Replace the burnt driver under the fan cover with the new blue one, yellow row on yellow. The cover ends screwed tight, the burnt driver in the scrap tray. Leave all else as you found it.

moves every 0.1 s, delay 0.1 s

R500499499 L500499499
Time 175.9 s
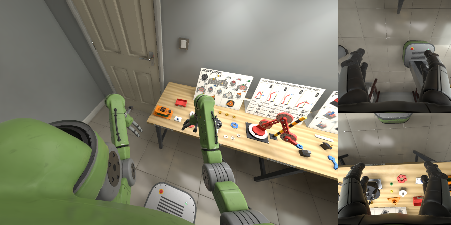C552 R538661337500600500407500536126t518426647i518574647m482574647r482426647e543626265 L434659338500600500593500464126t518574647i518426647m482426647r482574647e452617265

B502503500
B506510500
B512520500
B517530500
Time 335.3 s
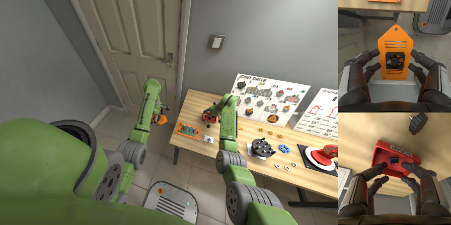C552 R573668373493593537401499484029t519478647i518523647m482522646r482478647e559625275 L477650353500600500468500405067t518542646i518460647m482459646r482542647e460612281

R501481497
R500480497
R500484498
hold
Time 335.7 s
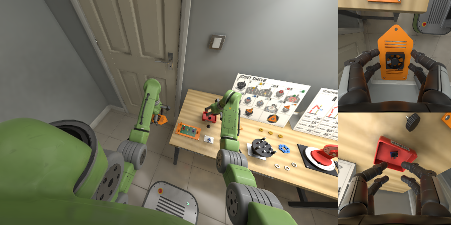C552 R573660372494593537401499484029t519478647i518523647m482522646r482478647e560624276 L477650353500600500468500405067t518542646i518460647m482459646r482542647e460612282

R500498499
hold
hold
R498500490501493500500t500499500i500501500m500502500r500498500
R496500482501485501500
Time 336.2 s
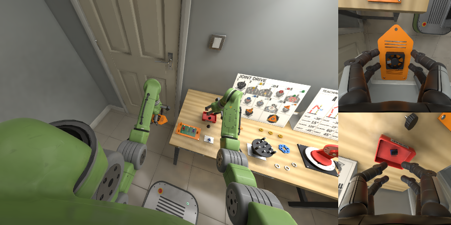C552 R573658372493593537401499484029t519478647i518523647m482522646r482478647e560623276 L477650353500600500468500405067t518542646i518460647m482459646r482542647e460612281

R495500479501482501500m500501500r500499500
R495499479501481501500
R495500479500481501500
R494501479500481501500
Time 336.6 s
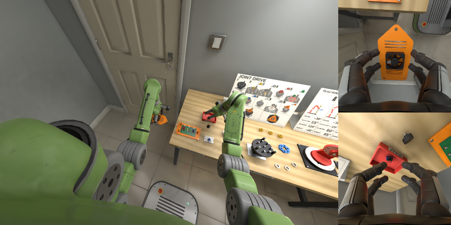C552 R571659364484592536408499461031t519477647i518523647m482524647r482476647e561627271 L477650353500600500468500405067t518542646i518460647m482459646r482542647e460612282

R495501480500482501500
R496501480500482501500
R496500480501482501500
R495501480501482501500
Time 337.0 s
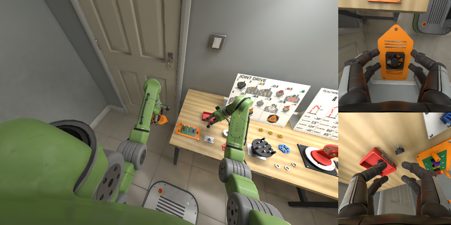C552 R568659355474591530422498437031t519477647i518523647m482524647r482476647e562629267 L477650353500600500468500405067t518542646i518460647m482459646r482542647e460612282

R495500480500481501500
R495501479500481501500
R495501479500482501500
R494501480500482501500
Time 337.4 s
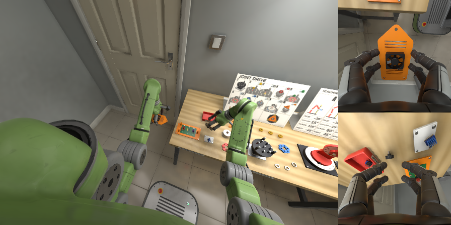C552 R566659346465591523443499418031t519477647i518523647m482524647r482476647e562630264 L477650353500600500468500405067t518542646i518460647m482459646r482542647e460612282

R494501480500481501500
R494501480501481501500
R494502480501482501500
R494502480500482501500
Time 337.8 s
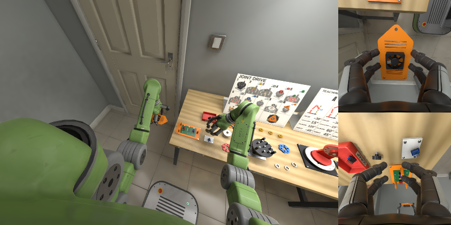C552 R563660338459590514467499406031t519477647i518523647m482524647r482476647e562629261 L477650353500600500468500405067t518542646i518460647m482459646r482542647e460612282

R494501480500481501500
R494500479500481501500
R494500479500481501500
R494500481500483501500
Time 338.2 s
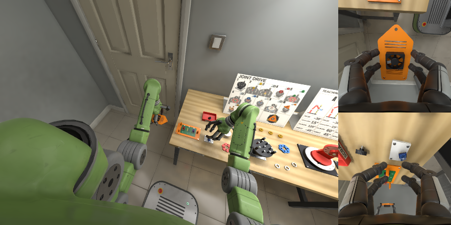C552 R560661329455589502494500400031t519477647i518523647m482524647r482476647e561625258 L477650353500600500468500405067t518542646i518460647m482459646r482542647e460612282

R496500488500489501500
hold
hold
hold
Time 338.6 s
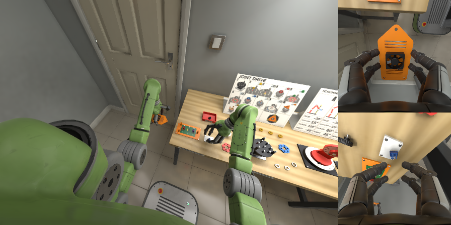C552 R559661324455589495511500401031t519477647i518523647m482524647r482476647e560620256 L477650353500600500468500405067t518542646i518460647m482459646r482542647e460612282

hold
R499499499
R499502499t500502499i500498499m500498499r500502499
R500508499t500507498i500490497m500491497r500510497
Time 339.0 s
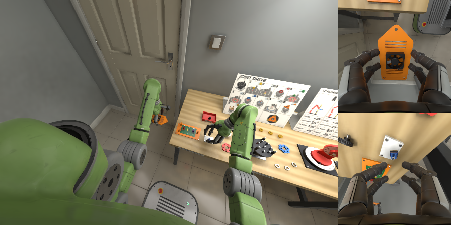C552 R558661324455589495510500401031t519477647i518523647m482524647r482476647e560620256 L477650353500600500468500405067t518542646i518460647m482459646r482542647e460612282

R501511500t500502500i500498500m500498500r500502500e500505499
R501511500501501500500t500506499i500491498m500491498r500509498
R500509500t500498501i500503502m500502502r500497502
R500508498r500497501
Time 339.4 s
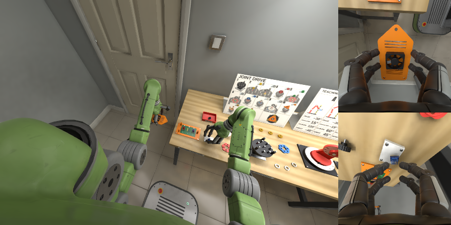C552 R559666324454589496510500400018t519482646i518516645m482517645r482483645e560623256 L477650353500600500468500405067t518542646i518460647m482459646r482542647e460612282

R500505498
hold
Ri500501500m500501500
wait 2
Rt500505500i500494500m500495500r500505500
hold
